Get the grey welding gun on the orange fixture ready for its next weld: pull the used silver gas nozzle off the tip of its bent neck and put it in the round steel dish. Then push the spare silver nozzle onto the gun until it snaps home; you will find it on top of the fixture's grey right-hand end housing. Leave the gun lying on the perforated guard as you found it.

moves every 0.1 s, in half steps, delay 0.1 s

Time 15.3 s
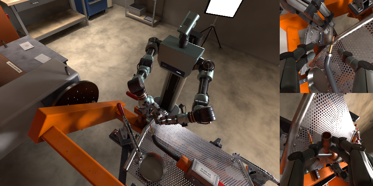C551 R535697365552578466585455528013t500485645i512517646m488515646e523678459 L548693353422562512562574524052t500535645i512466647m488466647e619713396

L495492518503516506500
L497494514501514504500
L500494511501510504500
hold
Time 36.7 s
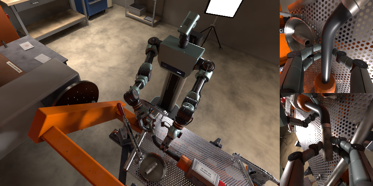C551 R532714353556560442419556479014t500485644i512515646m488518646e522702460 L548712323462578450545563564021t500520644i512482646m488482647e603717405

hold
L498496504500500500500t500474488
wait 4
L498496504
hold
hold
hold
R497496500t500514494i500488496m500487496 Lt500484494i500511497m500512496
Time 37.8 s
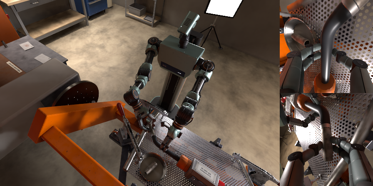C551 R532714353556560442420556479014t500485644i512515646m488518646e522702460 L548712323462578450545562564021t500520644i512482647m488482647e603717404

R499496493t500502499i500498499m500498499 Lt500497499i500502499m500502499
Rt500499500i500501500m500501500 Lt500501500i500499500m500499500
R500496500t500498500i500503500m500502500 L500496508t500503500i500499499m500499499
R494488511t500497500i500503500m500503500 L504484510496500501500t500504500i500498499m500498499
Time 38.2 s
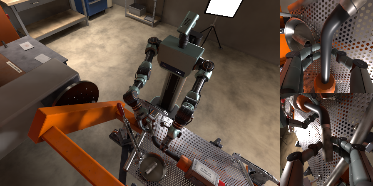C551 R531714352556560443419556479018t500483645i512517646m488519647e522699460 L548712323462578450545563564024t500521645i512479647m488479647e603717404

R483476523t500493500i500506500m500506500 L509470513t500507500i500494499m500493499
R474462540t500485501i500514501m500515500 L517456522t500515501i500485500m500485500
R471450551t500483501i500516501m500514500 L523444531499502501500t500512500
R475438558 L529436528497500503500t500508500
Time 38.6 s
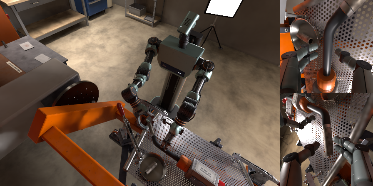C551 R527709357556560442419555480038t500473645i512526647m488529647e520701461 L551706326462577448544564563045t500532645i512470647m488470647e603717404

R483434562i500507500 L530432521496500501500t500503500
R488438558 L529434514496500501500
R489444551 L525438507496500504500
R493454542t500499500 L520450501496500504500
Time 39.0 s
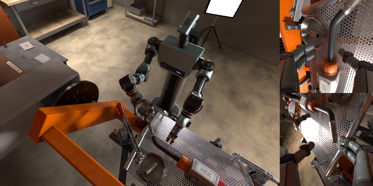C551 R524696368555560442419555480055t500464646i512536647m488536647e518706462 L557693329460574446543567560055t500536645i512464646m488464647e605713402

R493460536 L518456499496500504500
R493466531 L516464499
R495474524 L511470500496500501500
R498484515 L506484503
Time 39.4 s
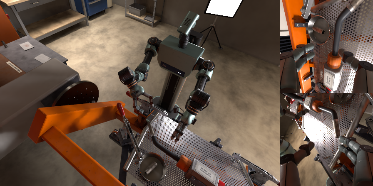C551 R522689374556560442419555480056t500463645i512536647m488536647e516706463 L560685329459572444542569559055t500537645i512464646m488464646e607709399

L503492503
hold
hold
L500498503
